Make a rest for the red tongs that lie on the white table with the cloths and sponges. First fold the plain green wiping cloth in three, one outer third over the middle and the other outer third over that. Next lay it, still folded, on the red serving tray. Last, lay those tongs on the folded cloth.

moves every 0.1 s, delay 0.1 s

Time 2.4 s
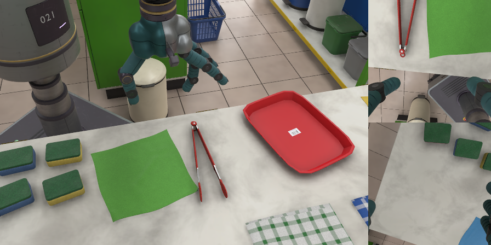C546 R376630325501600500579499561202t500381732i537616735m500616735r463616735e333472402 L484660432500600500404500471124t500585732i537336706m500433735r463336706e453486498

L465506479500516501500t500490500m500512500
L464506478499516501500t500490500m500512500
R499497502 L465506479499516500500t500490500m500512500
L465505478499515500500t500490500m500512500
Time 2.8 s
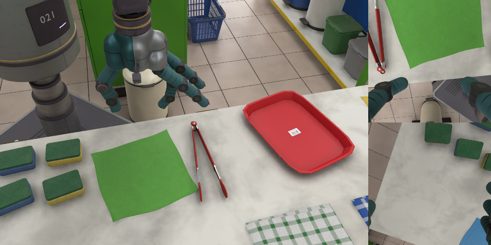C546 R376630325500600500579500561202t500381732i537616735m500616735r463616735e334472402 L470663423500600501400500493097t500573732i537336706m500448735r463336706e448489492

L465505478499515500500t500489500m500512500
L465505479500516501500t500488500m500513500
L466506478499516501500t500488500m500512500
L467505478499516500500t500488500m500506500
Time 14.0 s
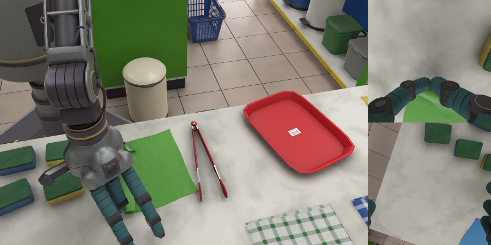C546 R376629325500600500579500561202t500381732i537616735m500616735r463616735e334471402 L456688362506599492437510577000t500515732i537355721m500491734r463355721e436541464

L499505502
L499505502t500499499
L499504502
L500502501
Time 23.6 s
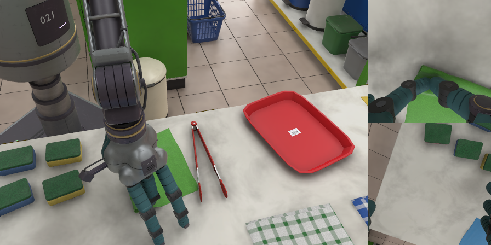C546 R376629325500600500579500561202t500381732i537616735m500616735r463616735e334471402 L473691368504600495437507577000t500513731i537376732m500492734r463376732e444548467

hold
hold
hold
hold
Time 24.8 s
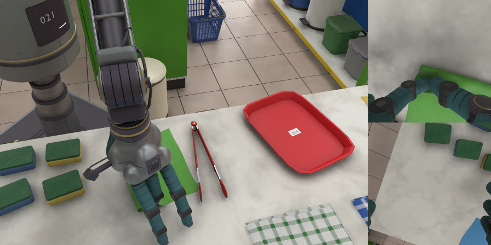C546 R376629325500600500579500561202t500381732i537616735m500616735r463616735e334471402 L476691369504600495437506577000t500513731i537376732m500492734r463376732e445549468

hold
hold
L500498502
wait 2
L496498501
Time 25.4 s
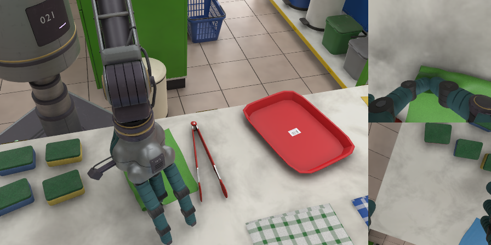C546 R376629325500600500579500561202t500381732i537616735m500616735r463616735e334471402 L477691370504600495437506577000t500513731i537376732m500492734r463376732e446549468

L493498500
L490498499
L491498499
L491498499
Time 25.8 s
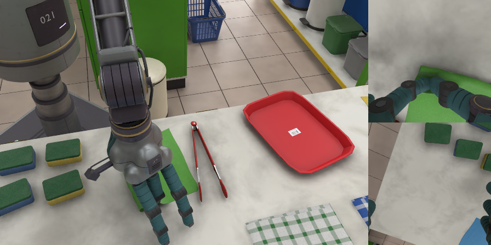C546 R376629325500600500579500561202t500381732i537616735m500616735r463616735e334471402 L476691369504600495437506577000t500513731i537376732m500492734r463376732e445549468

L492498499
L491498499
L492498499
L494498500
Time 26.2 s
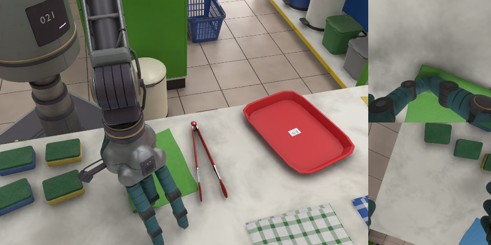C546 R376629325500600500579500561202t500381732i537616735m500616735r463616735e334471402 L472691368504600495437507577000t500513731i537376732m500492734r463376732e443548467

hold
hold
hold
L498494501
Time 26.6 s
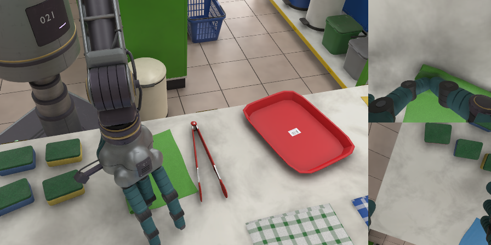C546 R376629325500600500579500561202t500381732i537616735m500616735r463616735e334471402 L471691367504600495437507577000t500513731i537376732m500492734r463376732e443548467

L496491500
L496494500
L498500502
L502503503
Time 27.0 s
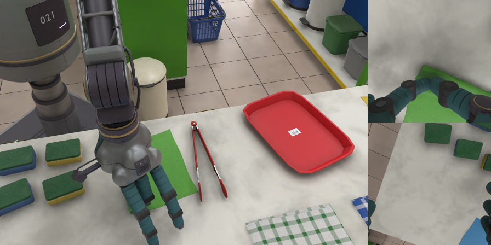C546 R376629325500600500579500561202t500381732i537616735m500616735r463616735e334471402 L470690367504600495437507577000t500513731i537376732m500492734r463376732e442547466

L506501504
L508499504
L508498505
L508498504
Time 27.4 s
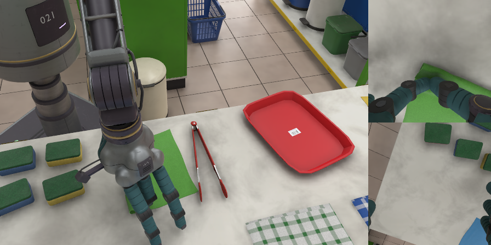C546 R376629325500600500579500561202t500381732i537616735m500616735r463616735e334471402 L472691368504600495437506578000t500513731i537376732m500492734r463376732e443548467

L508498504
L507498504
L507498504
hold
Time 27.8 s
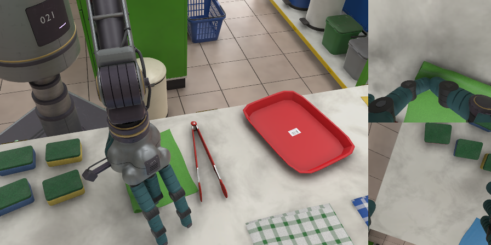C546 R376629325500600500579500561202t500381732i537616735m500616735r463616735e334471402 L475691369504600495437506577000t500513731i537376732m500492734r463376732e445549468

hold
L499498502
hold
hold
L499487505500509500500t500481490i500496498m500532482r500496498e507497504
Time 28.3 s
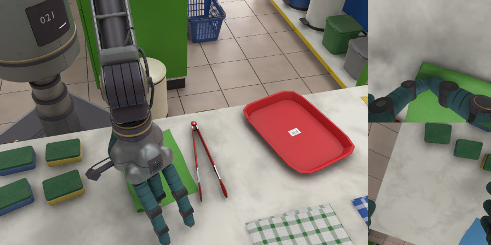C546 R376629325500600500579500561202t500381732i537616735m500616735r463616735e334471402 L476691369504600495437506577000t500513731i537376732m500492734r463376732e445549468

L499478507500519500500t500495496i500481490m500512492r500481490
L501477507500530500500t500511500i500471483m500489499r500472484
L500488508501536500500t500517501i500474484m500480501r500469480
L501496507502540500500t500515502i500481486m500482502r500478483
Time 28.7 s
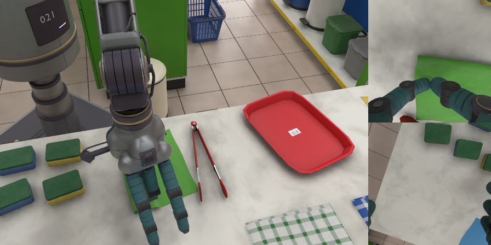C546 R376629325500600500579500561202t500381732i537616735m500616735r463616735e334471402 L476685371503600494463507593002t500518730i537352719m500487732r463353720e450542471

L502498506502540500500i500488490
L501498506502539500500r500496496
L501498507501538500500i500496497r500494494
L501498508501539500500r500494494
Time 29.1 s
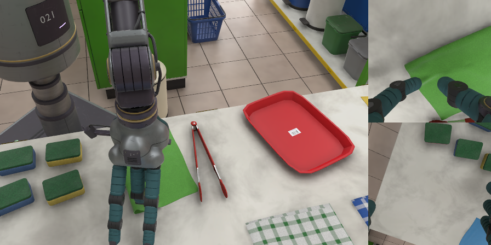C546 R376629325500600500579500561202t500381732i537616735m500616735r463616735e334471402 L477685373500600495519505598029t500530732i537337707m500472735r463341712e454544474

L501498508501539500500r500494494
L501499508501539499500
L500499506501537499500r500494494
L500499506501532499500
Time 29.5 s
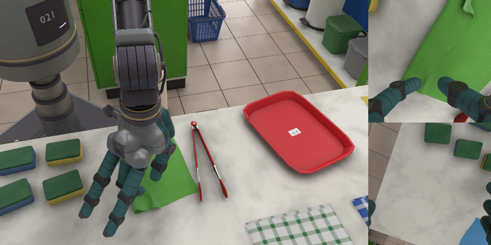C546 R376629325500600500579500561202t500381732i537616735m500616735r463616735e334471402 L477685375498600497574504567030t500530732i537336706m500472735r463342712e458547476

L501499505501524499500
L500498504500513500500r500493494
L500498503500504500500r500493494
L500498502
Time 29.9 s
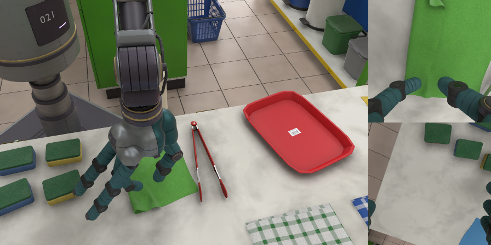C546 R376629325500600500579500561202t500381732i537616735m500616735r463616735e334471402 L477685377497600499588503548030t500530732i537336707m500472735r463340711e459548477

hold
hold
L499503502
L500509502
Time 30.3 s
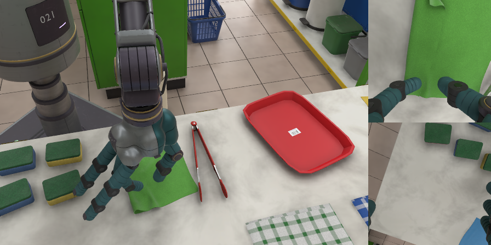C546 R376629325500600500579500561202t500381732i537616735m500616735r463616735e334471402 L477686376497600499587503549030t500530732i537336707m500472735r463336707e459549476

L500512502
L500510501500500499500
L499507501
L499506502
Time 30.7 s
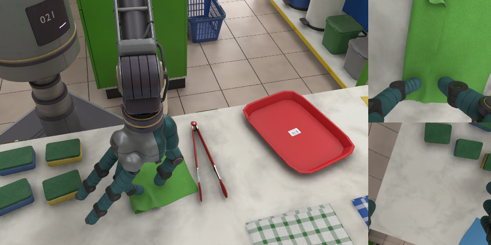C546 R376629325500600500579500561202t500381732i537616735m500616735r463616735e334471402 L478690377498600499587502549030t500530732i537336707m500472735r463336707e458552476

hold
hold
hold
Lt500501500
hold
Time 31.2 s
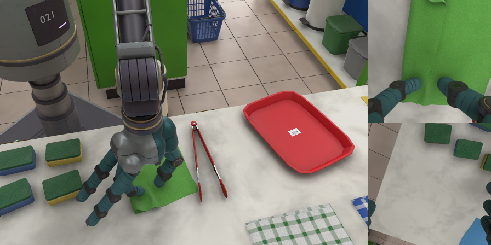C546 R376629325500600500579500561202t500381732i537616735m500616735r463616735e334471402 L478692377498600499587502549029t500529732i537336707m500472735r463336707e457553475

L498499501t500507500m500495500
L496499500t500515501m500489500
L494499499t500522500m500484500
L494499499t500528500m500483500
L494499499t500530499m500482500
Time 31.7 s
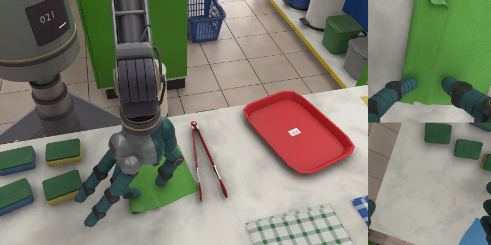C546 R376629325500600500579500561202t500381732i537616735m500616735r463616735e334471402 L477692376498600499587502549051t500541732i537336707m500462735r463336707e456553475

L494499499t500531498m500482500
L494499499t500530497m500479500
L494498499t500521498m500477499
L494498499t500503501m500486500
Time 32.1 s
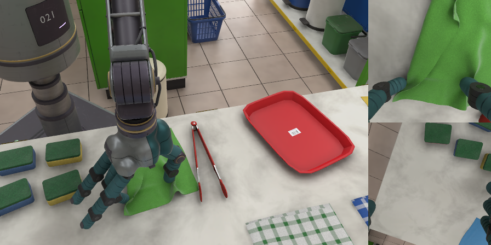C546 R376629325500600500579500561202t500381732i537616735m500616735r463616735e334471402 L474692375498600499587502549109t500577730i537336707m500439735r463336707e455554474

L494497498t500492502m500495500
L494498499t500490502m500501500
L494497498m500502500
L494498499t500496501m500502500
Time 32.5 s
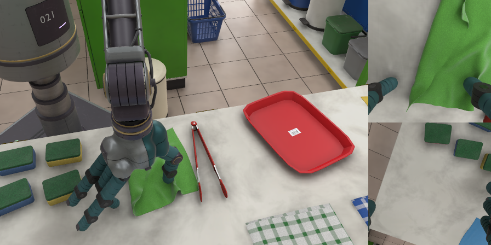C546 R376629325500600500579500561202t500381732i537616735m500616735r463616735e334471402 L472692374498600499587502549122t500577731i537336707m500427734r463336707e453554473

L493498499t500497501
L494498499
L494498499t500498501
L495499499500500500500
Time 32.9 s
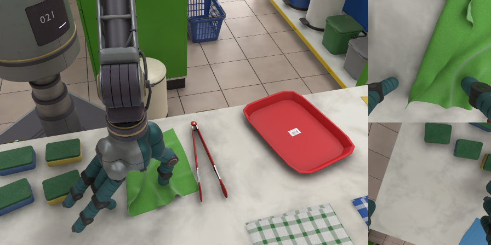C546 R376629325500600500579500561202t500381732i537616735m500616735r463616735e334471402 L470692372499600499587502549118t500574732i537336707m500428735r463336707e452554472

L494499499
L494499499
Lt500498500
hold
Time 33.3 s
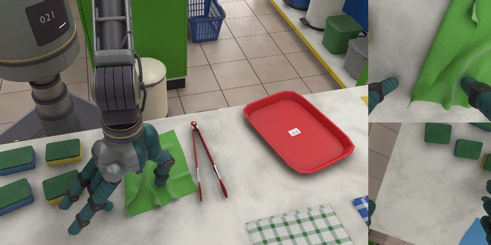C546 R376629325500600500579500561202t500381732i537616735m500616735r463616735e334471402 L468692371499600500587501549118t500574733i537336707m500428735r463336707e450555471

Lt500499499
hold
L499497502t500498499m500503500
L499494502t500493500m500508500
L500490501t500488500m500512500
L500488500t500488500m500512500
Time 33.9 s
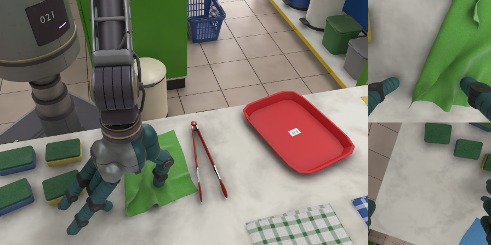C546 R376629325500600500579500561202t500381732i537616735m500616735r463616735e334471402 L468692371499600500587501549112t500572732i537336707m500431735r463336707e451554471

L500487499t500488500m500512500
L498489498500501500500t500488500m500512500
L498491495500502500500t500488500m500512500
L498495493500503500500t500488500m500511500
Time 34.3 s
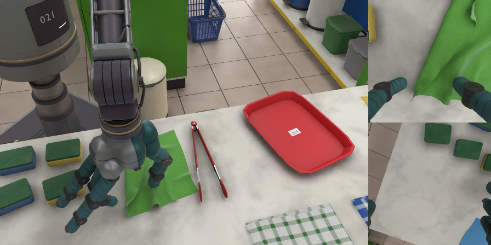C546 R376629325500600500579500561202t500381732i537616735m500616735r463616735e334471402 L468688370499600499587502549082t500557732i537336707m500446735r463336707e451552471

L498497492500504500500t500494499i500502501m500509498r500501501
L499498492t500499500i500501500m500501500r500500499
L498498492500503500500t500499500i500499499m500502500
L498498492499503499500t500490498i500504504m500514497r500502502
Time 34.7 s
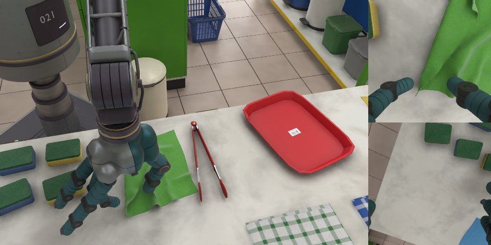C546 R376629325500600500579500561202t500381732i537616735m500616735r463616735e334471402 L467687367498600500590502544062t500548731i537338708m500457734r463337708e447557469

L497498493499503499500t500499500i500499500m500501500r500495496
L499498496499502499500t500496500i500501501m500504500r500495495
Lt500503501i500497497m500493502r500495495
Lt500502501r500495495
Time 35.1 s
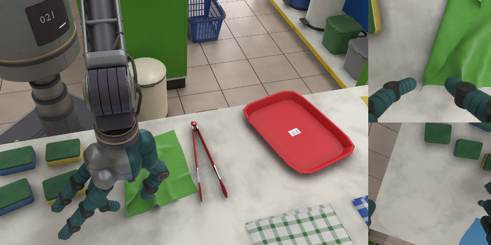C546 R376629325500600500579500561202t500381732i537616735m500616735r463616735e334471402 L467687363498600500591502541054t500544731i537338708m500462733r463339710e442562466

Lr500496496
Lr500496496
hold
Lr500496496
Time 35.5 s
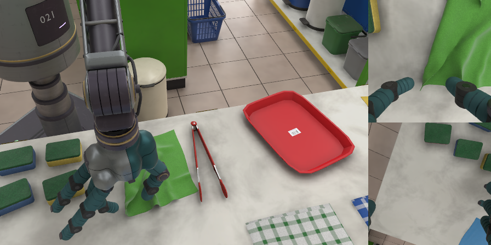C546 R376629325500600500579500561202t500381732i537616735m500616735r463616735e334471402 L467687363498600499591502541059t500545732i537336706m500458734r463342712e442562466

L499497504r500496496
Lr500496496
Lr500492493
hold
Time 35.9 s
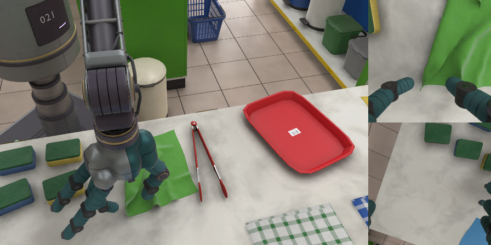C546 R376629325500600500579500561202t500381732i537616735m500616735r463616735e334471402 L467687363499600499591502541059t500545732i537336706m500458734r463344714e442561467

hold
L496498502t500494500m500505500
L494499501t500489500m500511500
L494500500t500488500m500512500
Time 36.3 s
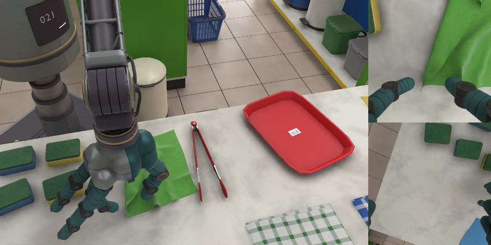C546 R376629325500600500579500561202t500381732i537616735m500616735r463616735e334471402 L466687363498600499591502541054t500543732i537336706m500461734r463338709e442561467

L496501501t500497499i500501501m500503499
Lt500490497i500507506m500515495r500501501
Lt500496500i500500501m500503500r500497497
Lt500493499i500502502m500509498r500499499
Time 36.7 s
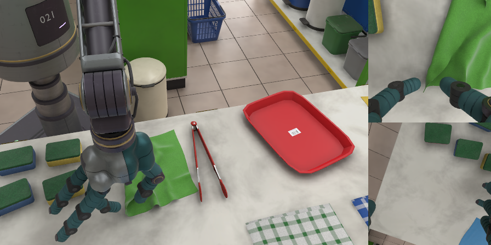C546 R376629325500600500579500561202t500381732i537616735m500616735r463616735e334471402 L465688362498600500591502541029t500532730i537339709m500475732r463339710e441563466

Lt500502502i500496497m500496503r500497497
Lt500498500i500499500m500504500r500498498
L499500503t500501501i500498498m500496502r500495495
L499505503
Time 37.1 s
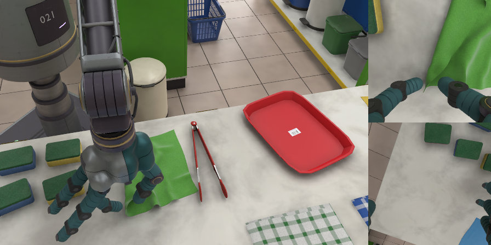C546 R376629325500600500579500561202t500381732i537616735m500616735r463616735e334471402 L465688362498600499591502541026t500530731i537337707m500476733r463340711e441563466

L499508503499500500500i500497497r500494494
L498509503
L499505502r500496496
L499501502499500500500
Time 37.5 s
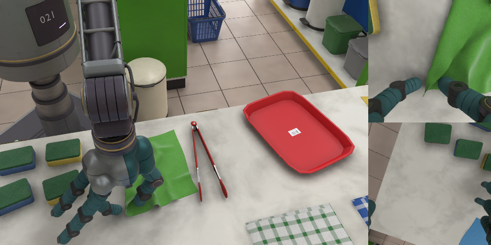C546 R376629325500600500579500561202t500381732i537616735m500616735r463616735e334471402 L465692363498600499591502541030t500530732i537339709m500472734r463340710e440565466

Lr500496496
L499499503t500501500r500496496
Lr500496496
Lt500501501r500496496
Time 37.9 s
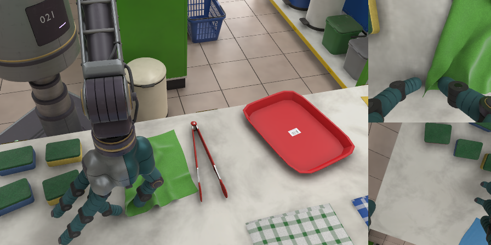C546 R376629325500600500579500561202t500381732i537616735m500616735r463616735e334471402 L465692362499600499591502541030t500530731i537339709m500472734r463342713e441565466

Lt500499501i500497497m500503500r500493494
L498499502t500496500m500505500
L497499502t500495500m500505500
L495499502t500495500m500505500
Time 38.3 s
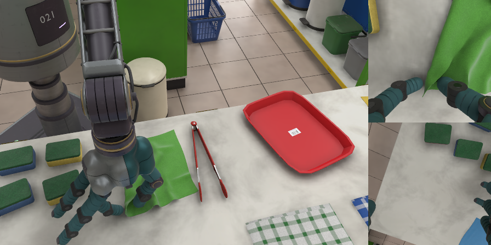C546 R376629325500600500579500561202t500381732i537616735m500616735r463616735e334471402 L465692362499600498591502541024t500528732i537340710m500476735r463337708e440565466

L495499502t500496500m500505500
L495499502t500496500m500505500
L495499502t500496500m500505500
L496499502t500496500m500505500
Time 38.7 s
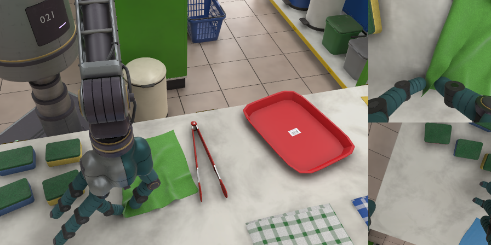C546 R376629325500600500579500561202t500381732i537616735m500616735r463616735e334471402 L464692362499600498591502541013t500523731i537340710m500482735r463336707e440565466

Lt500496501m500505500
Lt500496501m500505500
Lt500496501m500505500
Lt500495500m500505500
